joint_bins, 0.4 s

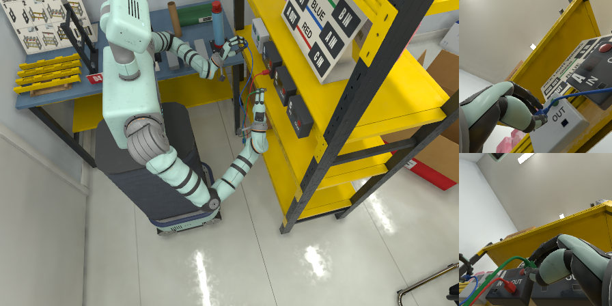R joints 28 30 -29 99 -9 47 41, 473 -41 1061, 31 94 10, 6 -13 99, 9, tips 14 30 103, 18 51 105, 4 53 105. L joints 25 57 -45 128 77 83 -100, 486 225 1080, 100 5 1, 1 0 -100, 9, tips 14 -30 104, 18 -52 105, 3 -52 105. Torso joints 245. Base. Camera 229 -717 1829, 8 50 -86, 97 -23 -5

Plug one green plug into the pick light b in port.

134 126 127 121 128 129 129 0 128 128 128 128 128 128 128 128 128 129 109 141 118 129 139 92 0 128 128 128 128 128 128 128 128 128 128 128 128 128
